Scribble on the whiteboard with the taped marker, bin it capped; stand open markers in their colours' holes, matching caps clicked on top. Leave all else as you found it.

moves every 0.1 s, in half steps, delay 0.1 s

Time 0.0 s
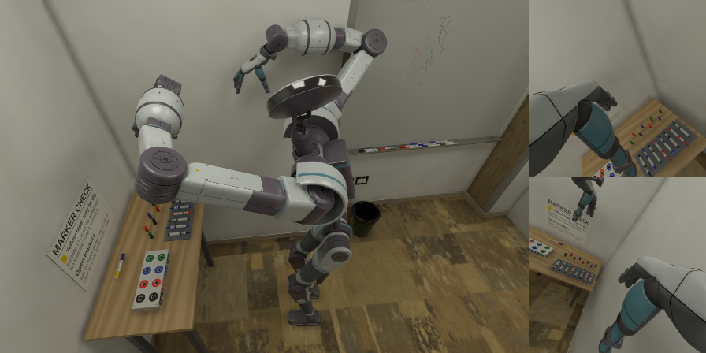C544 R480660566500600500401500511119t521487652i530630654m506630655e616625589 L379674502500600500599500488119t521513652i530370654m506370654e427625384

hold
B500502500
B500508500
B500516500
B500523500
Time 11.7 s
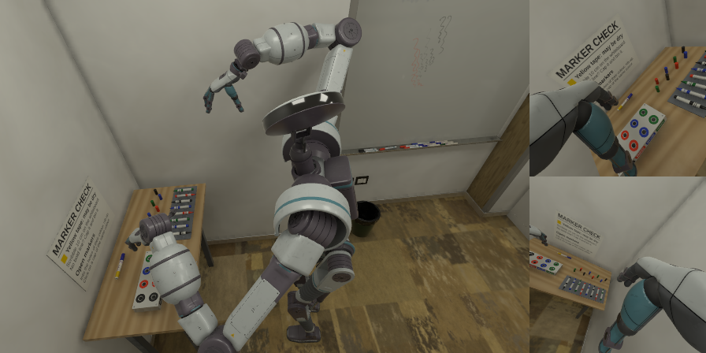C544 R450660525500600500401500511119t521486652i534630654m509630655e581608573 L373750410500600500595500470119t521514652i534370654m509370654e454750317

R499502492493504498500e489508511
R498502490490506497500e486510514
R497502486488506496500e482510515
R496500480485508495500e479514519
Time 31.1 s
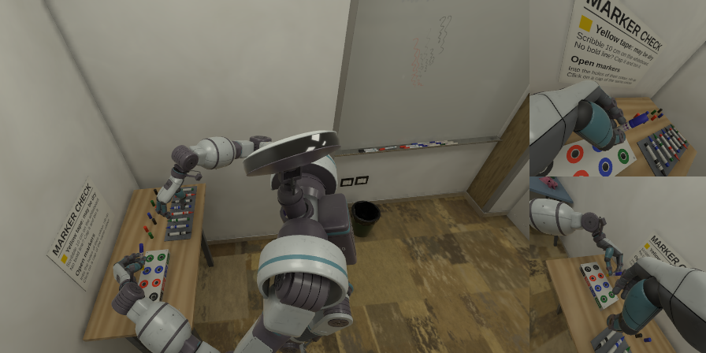C544 R392738448500600500422500437043t522526653i534589655m509590654e483729541 L353774413521548585598493479010t521459653i534430655m509427654e461783305

R479488407t500498500m500501500 L561504474538510494500t503491497
R478490405 L563502473540508493500
R481494407 L563502475540508493500
R481498408 L560504477536508494500
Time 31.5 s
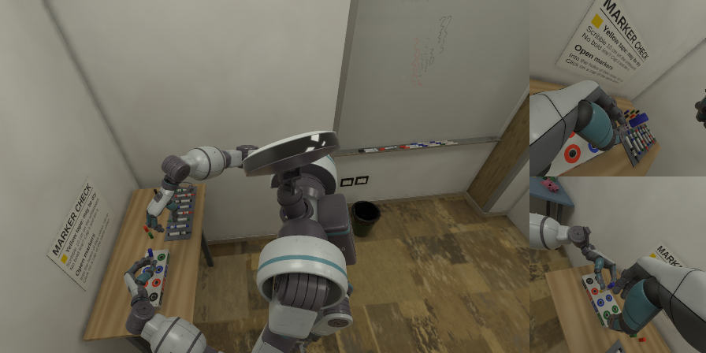C544 R387736429500600500423500436044t521526653i534590655m509590654e466734529 L366773408528523593596496472010t521459653i534429655m509428654e477789303

R482512415500500500500 L545504483528508495500
R484530427 L530504488520506496500
R491538456 L515502494512502497500
R500536485
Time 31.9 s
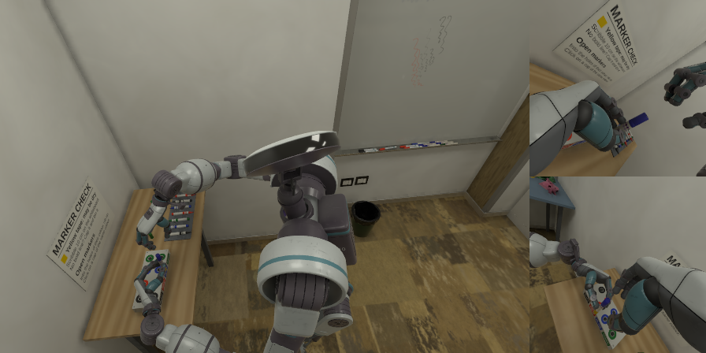C544 R384739411501600500423501436044t521526653i534590655m509590654e453738515 L377772404533502594594500467010t522459653i535429655m509428654e489794306

R504520500
L501500504500502500500
hold
hold
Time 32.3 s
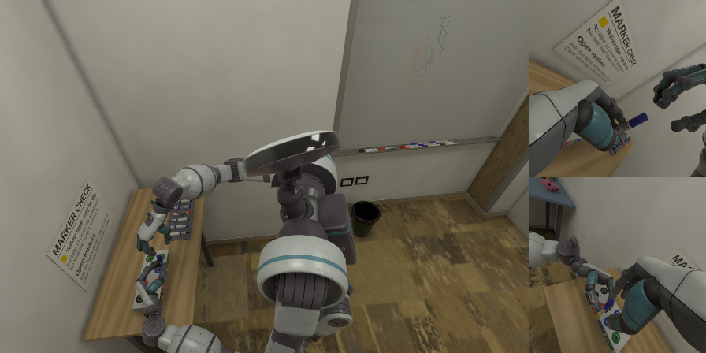C544 R384744409500600500423500436044t521526653i534590655m509590654e454741514 L377772404533500594594500467010t522459653i535429655m509428654e490794307

hold
hold
R493524492501500504500t500504500i500496500m500497500
R485548482504500505500t500505500i500495500m500495500 L500500500
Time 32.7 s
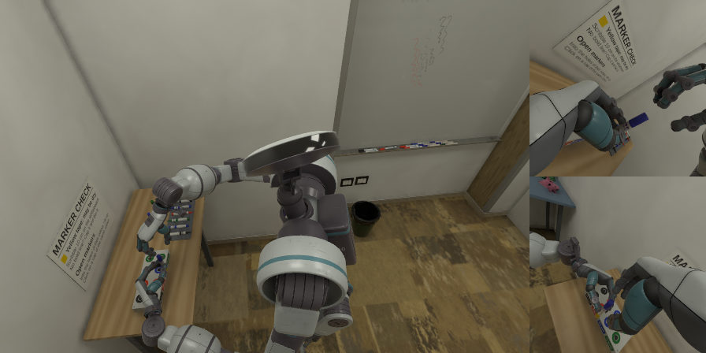C544 R384744409500600500423500436044t521526653i534590655m509590654e454741514 L377773404534500594594500466010t522459653i535429655m509428654e490794307

R485556484506500504500t500505500i500495500
R491548493503500503500t500504500i500495500m500495500
R499540498t500504500i500495500m500495500
R501528502t500504500i500495500
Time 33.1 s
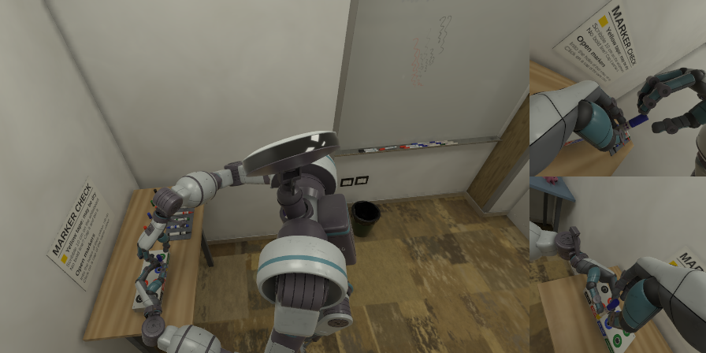C544 R381754406498600503423500436033t522531653i534585655m509585654e455745512 L377773403534500594594500466010t522459653i535429655m509428654e490794307

R501514502t500504500i500495500m500495500
R500508500t500504500i500495500m500495500
Rt500504500i500495500 Lt502492498m499504498
Rt500504500i500494500m500495500
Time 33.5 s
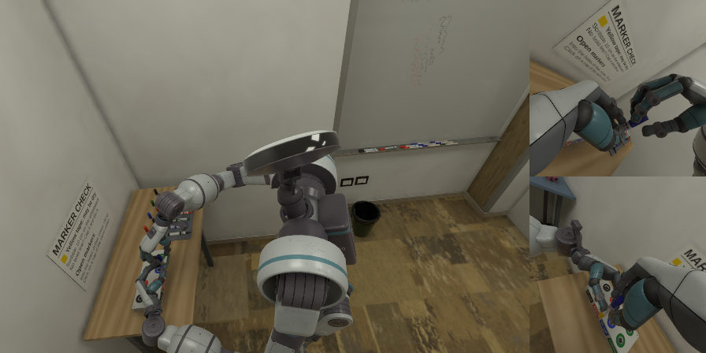C544 R381758406497600503423500436023t522535653i534578655m509579654e457747512 L377773404534500594594500466010t522459653i535429655m509428654e490794307

Rt500504500i500494500m500495500
Rt500504500i500494500m500495500
Rt499505500i500494500m500501500
Rt499505500i500494500
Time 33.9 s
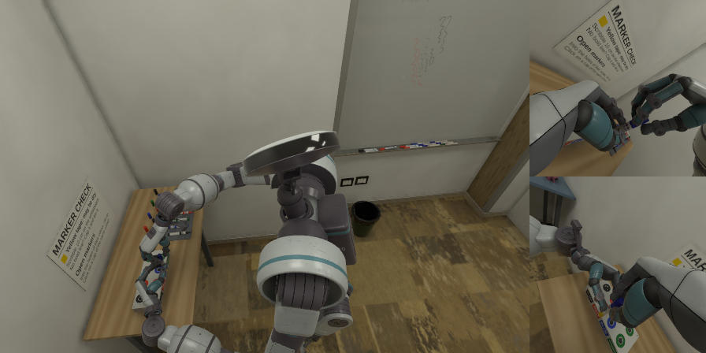C544 R381758406497600503423500436012t522540653i534572655m509574655e457747512 L377773404534500594594500466008t522458653i534431654m509428654e490794307

Rt500501500i499498500m500499500 Lt499498500m500500501
Rt501505498i499497498m500495499 Lm500499500
Rt501508497i499496498m500493498 Lt499499500i499501500m501500500
Rt501510497i499496498 Lt499505502i500498501m501499501
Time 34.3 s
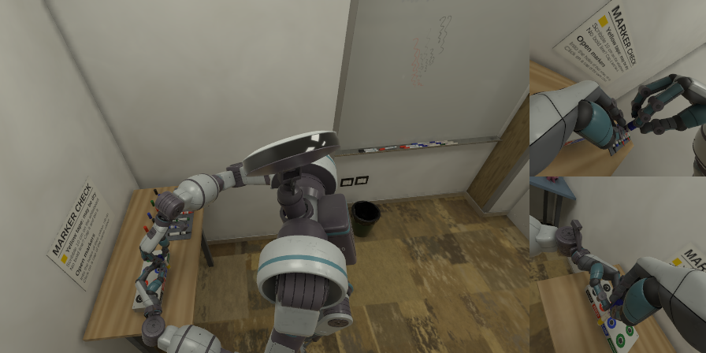C544 R381758406497600503423500436008t521542653i533568655m509574655e457747512 L377773404534500594594500466000t522451651i533434653m508431653e490794307

Rt501511496i499496498m500495497 Lt499502502i500501501m500502502
Rt501513496i499495498m499493497 Lt499500502
Rt501512496 Lt500496500m500504500
Li501500500m500501500
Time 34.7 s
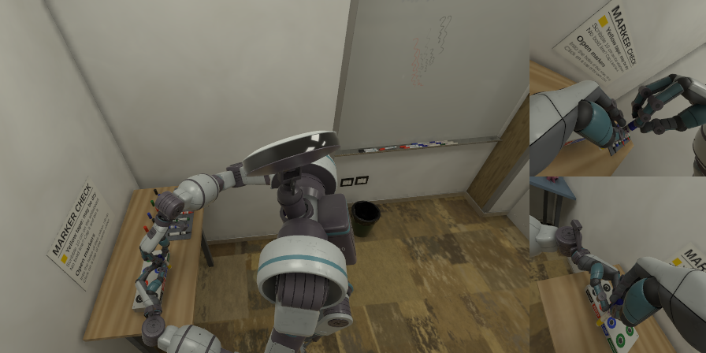C544 R381758406497600503423500436005t522544652i534567654m509573654e457747512 L377773404534500594594500466000t521453653i533434654m509432655e490794307

Lt500496499i500502500m500502499
Lt501493498i499503499m500503499
Lt500495498i499502499m500502499
L500500500502500499500t500503499i500494500m500495500
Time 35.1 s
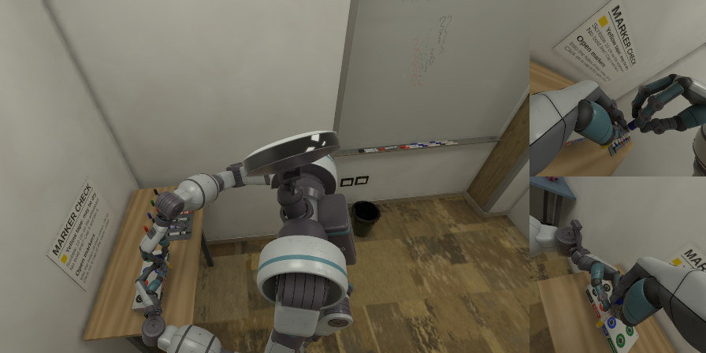C544 R381758406497600503423500436004t522545652i534566654m508573654e457747512 L377773404534500594594500466000t521449653i534436655m509434654e490794307

L500502500508500499500t500513500i500490500m500487500
L501506502518500497500t500516501i501486500m500487500
Rt499511497m500492497 L502512506522500496500i500488501m500489501
L504518511520500496500e517510532
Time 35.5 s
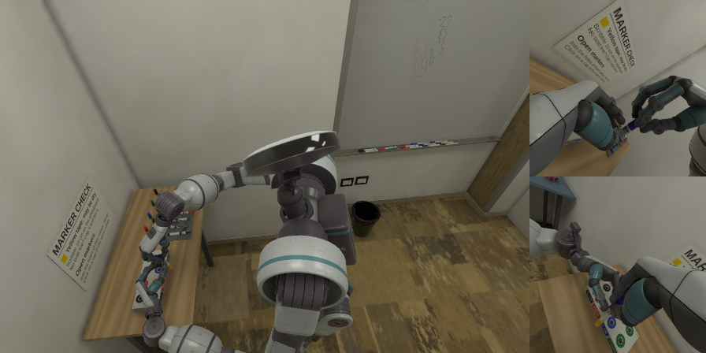C544 R381758406497600503423500436004t522545652i534566654m508573654e457747512 L377773404534493594594501466013t521459652i533427654m509424654e491795310

L508526514512500497500e511504511
L509532518i500499500e506502500
L508530516502500499500t500501500e507502502
L508522514
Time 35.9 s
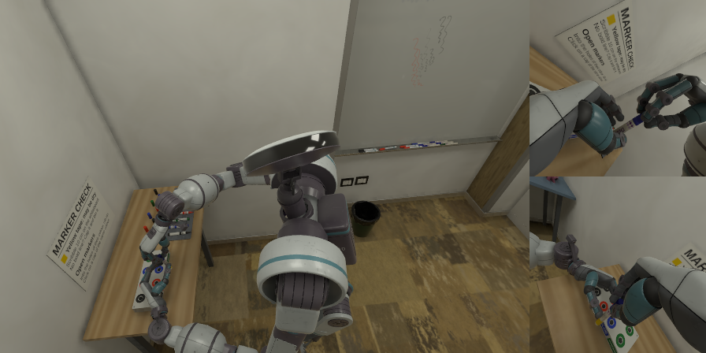C544 R381758406497600503423500436004t522545653i534566654m509573654e457747512 L379778407533484593594503467025t521465653i533419655m509419655e493797314

L506514510
L501508504
L500502500
hold
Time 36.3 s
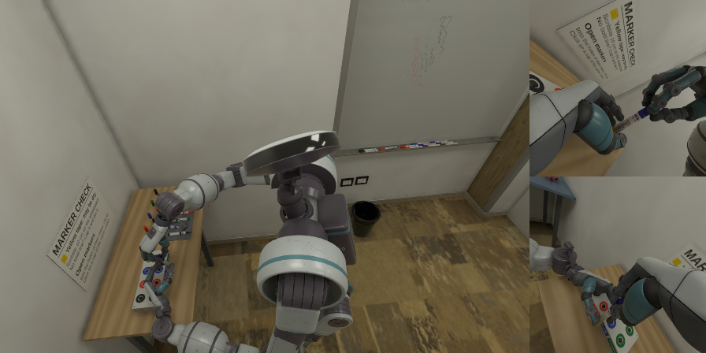C544 R381758406497600503423500436004t522545653i534566654m509573654e457747512 L380781409533483593594503467026t521465653i533419655m509419655e494797316

hold
hold
L500500496t500497500i500504500m500503500
L500500494t500496500i500506500m500505500
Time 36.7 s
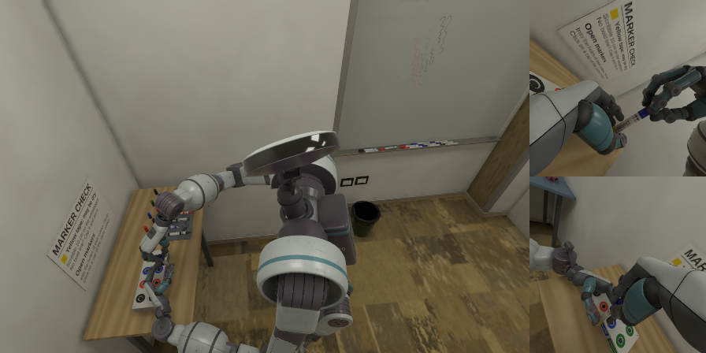C544 R381758406497600503423500436004t522545653i534566654m509573654e457747512 L380781409533483593594503467026t521465653i533419655m509419655e495797316

L500500496t500496500i500506500m500505500
Rt498511496i499497499m500491496 Lt500496501i500507500m500505500
Lt500496501i500506500m500505500
Lt500496500i500507500m500505500
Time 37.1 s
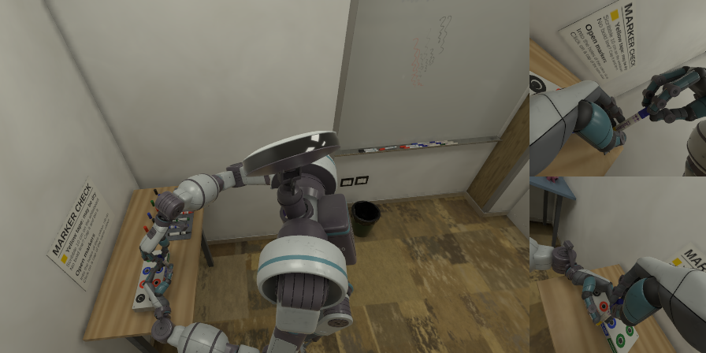C544 R381758406497600503423500436004t521545653i534566654m509573654e457747512 L380781408533483593594503467015t522461654i534426655m509425655e495797315

Lt500500499i500501499m500505500
Lt500497499i500503499m500501500
R500498500 Lt501485496i499509497m500504498
R499494498 Lt502474492i498514496m499508495
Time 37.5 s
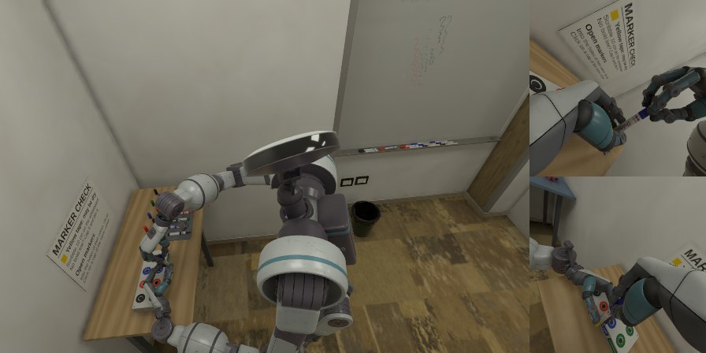C544 R381758406497600503423500436004t521545652i533566654m509573654e457747512 L380781408533483593594503467013t522461654i534428655m509429655e495797315

R499490498 Lt503467488i496518493m499513493
R499486498t499513496m499490496
R499482498t499515495i499496499m499489495
R499476496t499517494i499495498m499488494
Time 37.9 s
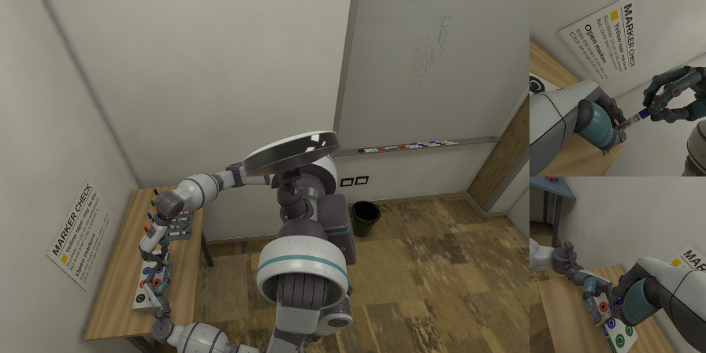C544 R381757406498600503423500436004t521545652i533565654m509573655e457746512 L380780408533483593594503467010t522458654i534429656m509429654e495797315

R498468494t500518494m499487494
R498458494t499515495i499497499m500489495
R499442492t499511497i499499500m500490496 L501498497
R509426486m500490495 L512486493
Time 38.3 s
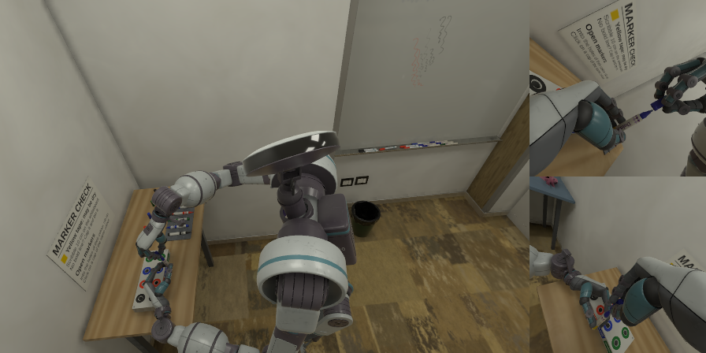C544 R381749405497600503423499436003t521545652i533565654m509573655e453744511 L380781408533483593594503467009t521459654i534429655m509429654e495797315

R522418480t499511496 L525472488
R540422476 L543456479
R552434473t499514495i500497499m499489495 L553444475
R545452478t499516494i499496498m499488494 L545452478
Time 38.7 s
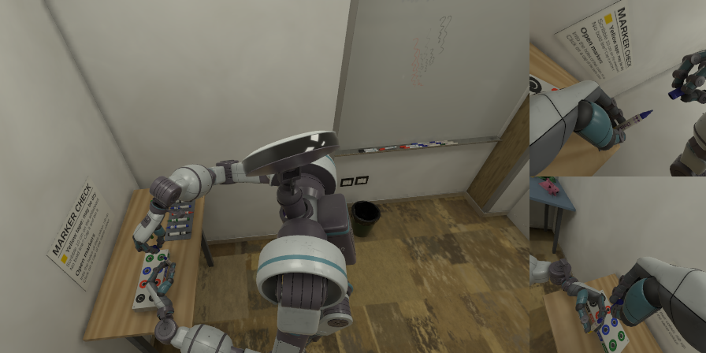C544 R387732400497600503423499436004t521545652i533565654m509573654e445737508 L387774404533484593594503467009t521459654i534429655m509429654e499797311

R529468486t500518494m499487494 L529468486
R512486493t499515495i499498499m499488494 L513486495
Rt499511497i500499500m500490495
R498500501499500498500i500499500
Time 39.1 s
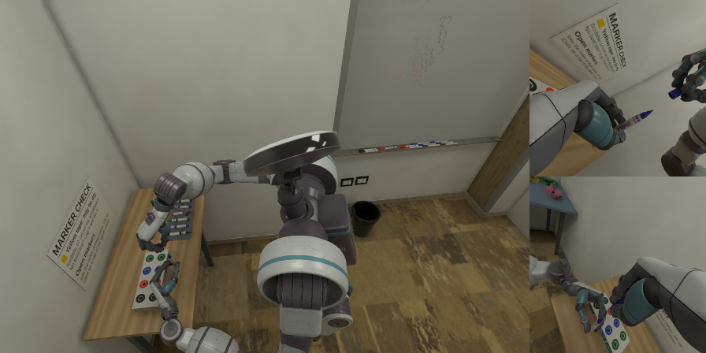C544 R393726398497600503423499436003t521545652i533565654m508573654e442734505 L392768402533484593594503467009t521459654i534429655m509429654e505796305

hold
hold
hold
B499501500
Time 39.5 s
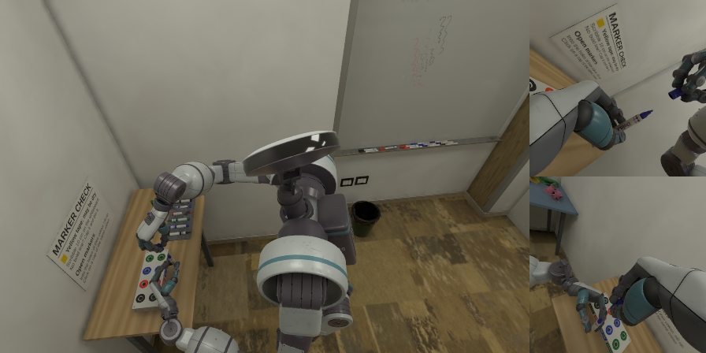C544 R393726398498600503423500436004t521545653i534565654m509573654e442734505 L392768402533483593594503467009t521459654i534429655m509429654e505796305

B495501501
B490501501
B484502501
R506498500 B479503502
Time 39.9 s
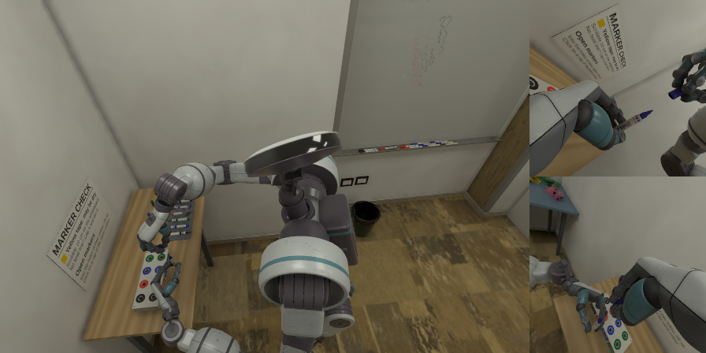C544 R395727397498600503423500436004t521545653i534565654m509573654e443734504 L394768401533483593594503467009t521459654i534429655m509429654e507797305

B473503503
B468503503
B463504504
B459505504
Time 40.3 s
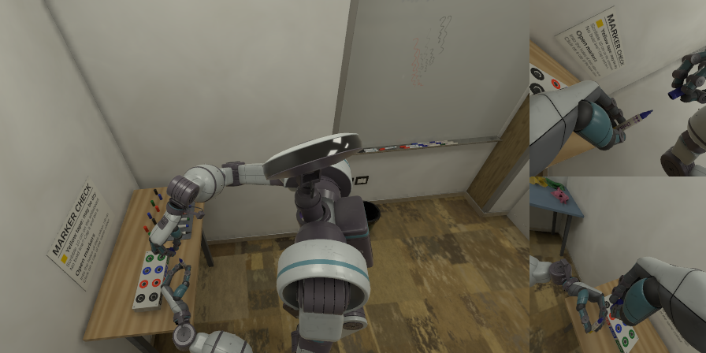C544 R407727393498600503424500435004t521545653i534565654m509573654e454735501 L407768397532483593595503468009t521459654i534429655m509429654e518796302

B455505505
B451506505
B446506506
Lt505469488 B443507506
